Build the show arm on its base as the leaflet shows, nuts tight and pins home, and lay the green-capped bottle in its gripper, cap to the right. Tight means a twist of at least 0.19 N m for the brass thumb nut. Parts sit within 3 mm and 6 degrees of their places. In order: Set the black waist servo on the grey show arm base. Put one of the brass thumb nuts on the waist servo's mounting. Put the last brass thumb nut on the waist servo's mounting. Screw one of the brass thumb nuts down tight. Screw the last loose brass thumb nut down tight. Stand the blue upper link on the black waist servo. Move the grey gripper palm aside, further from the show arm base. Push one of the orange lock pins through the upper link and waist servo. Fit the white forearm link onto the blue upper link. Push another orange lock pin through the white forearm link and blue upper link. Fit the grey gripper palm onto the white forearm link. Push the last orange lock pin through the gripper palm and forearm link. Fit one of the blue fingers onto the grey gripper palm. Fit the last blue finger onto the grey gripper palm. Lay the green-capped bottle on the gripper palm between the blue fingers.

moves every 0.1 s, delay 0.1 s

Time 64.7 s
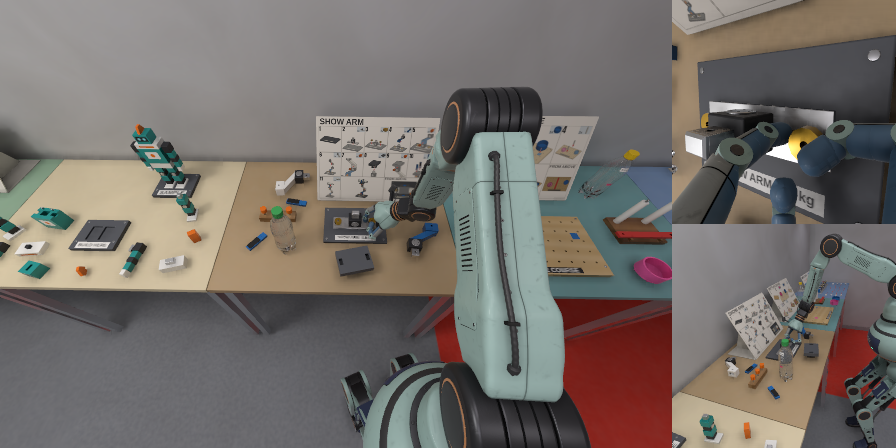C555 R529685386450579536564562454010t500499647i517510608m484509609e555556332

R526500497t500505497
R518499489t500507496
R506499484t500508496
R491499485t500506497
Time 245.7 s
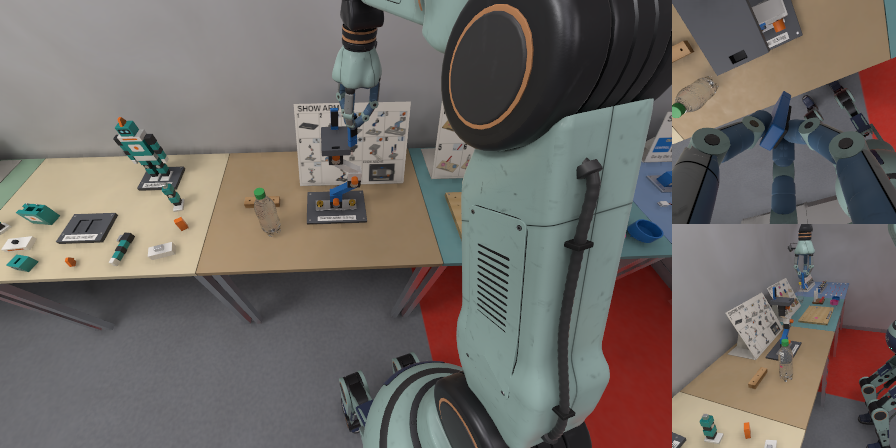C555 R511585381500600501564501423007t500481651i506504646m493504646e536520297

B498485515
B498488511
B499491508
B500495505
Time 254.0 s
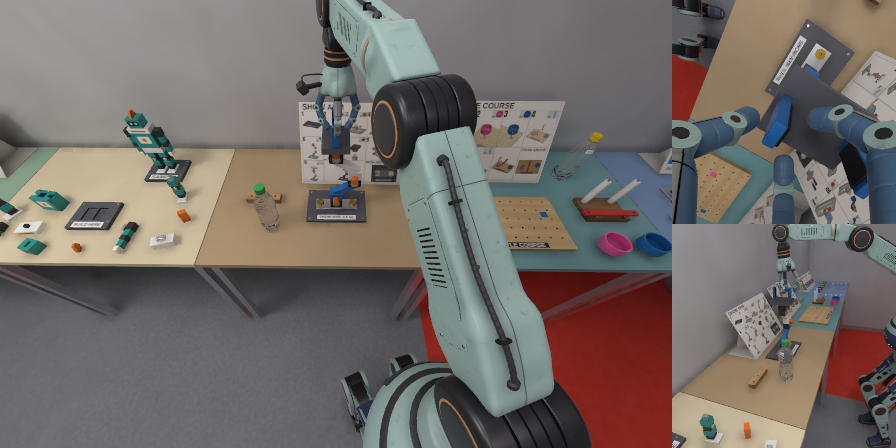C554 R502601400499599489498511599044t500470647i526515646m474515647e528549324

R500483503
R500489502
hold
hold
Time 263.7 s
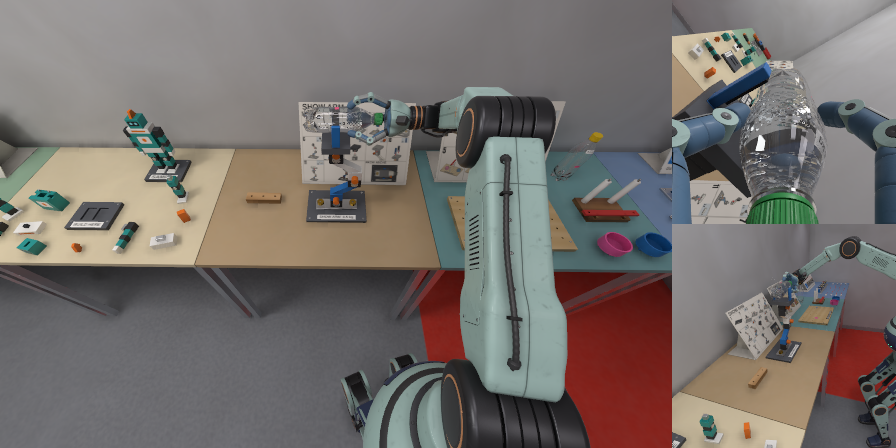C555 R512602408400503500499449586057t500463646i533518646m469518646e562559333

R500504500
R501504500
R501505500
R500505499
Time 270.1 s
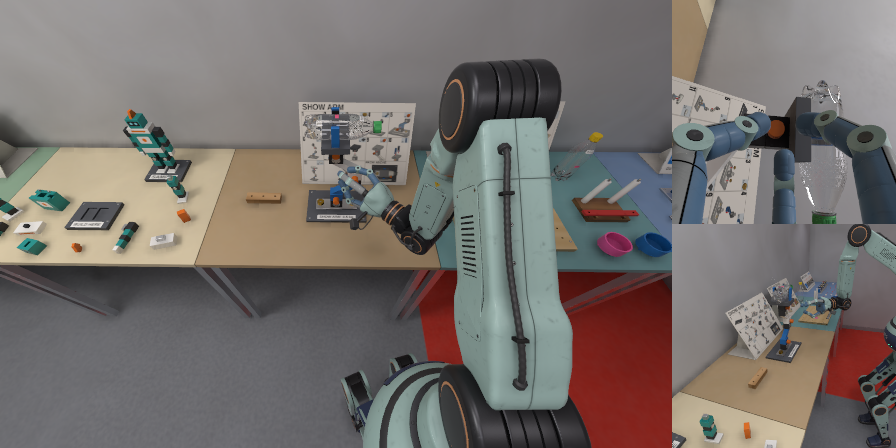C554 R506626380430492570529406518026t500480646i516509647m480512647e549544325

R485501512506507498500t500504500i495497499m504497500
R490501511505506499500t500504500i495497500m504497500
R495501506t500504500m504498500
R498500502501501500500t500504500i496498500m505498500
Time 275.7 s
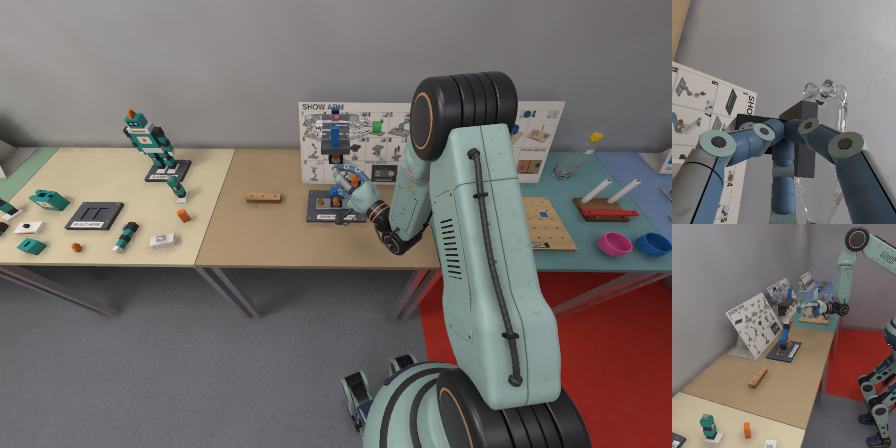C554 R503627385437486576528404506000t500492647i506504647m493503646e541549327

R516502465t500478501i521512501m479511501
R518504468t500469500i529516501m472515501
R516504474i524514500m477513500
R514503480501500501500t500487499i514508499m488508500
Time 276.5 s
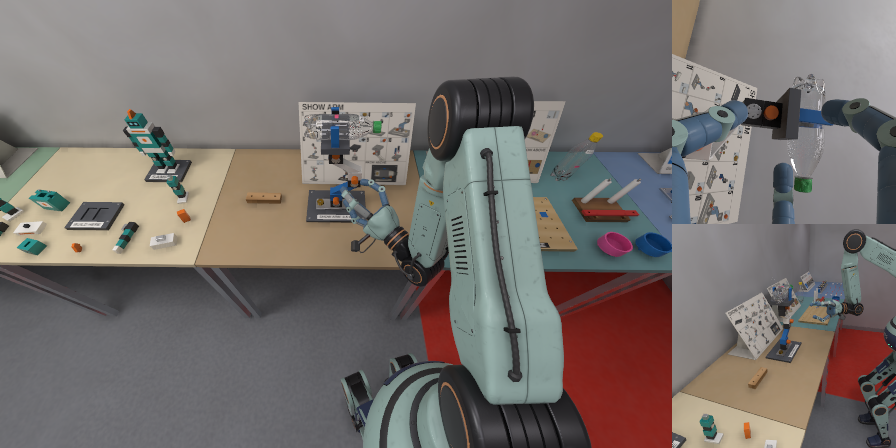C554 R513628366437486576529404506066t500460647i536521647m464520647e548551329

hold
Ri499499500m501500500
hold
hold
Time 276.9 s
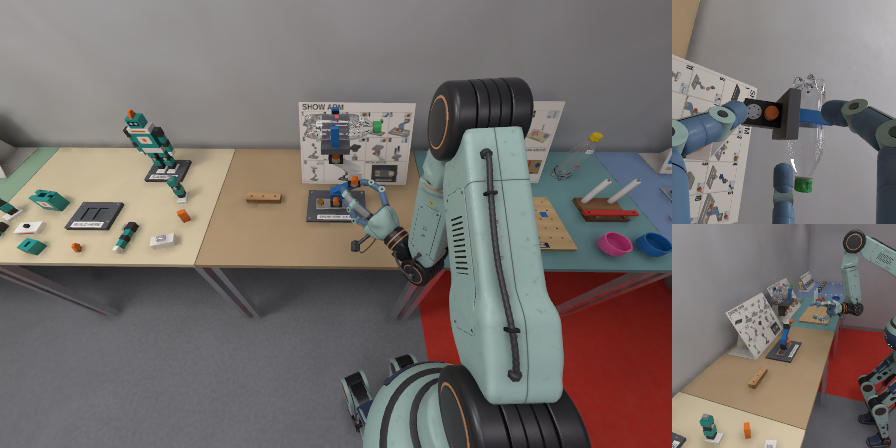C554 R512629366437486576529404506065t500460647i535520647m465520647e548552329

hold
hold
hold
hold
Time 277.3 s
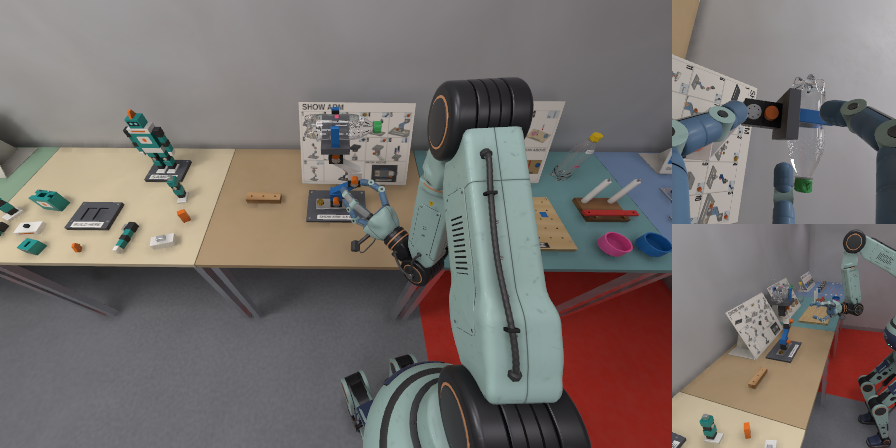C554 R512629366437486576529404506064t500460647i535520647m465520647e548552329

done
